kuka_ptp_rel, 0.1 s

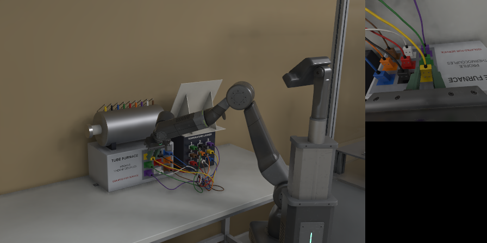R joints -72 36 75 -24 47 51, 375 560 145, 41 29 -87, -57 82 0, 24. Torso joints 330. Base. Camera -1397 473 781, 97 -3 -25, -3 -100 1

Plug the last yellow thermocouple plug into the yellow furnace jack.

PTP_REL {A1 0.10, A2 0.16, A3 -0.27, A4 0.09, A5 0.06, A6 -0.17}
GRIP(0.0)
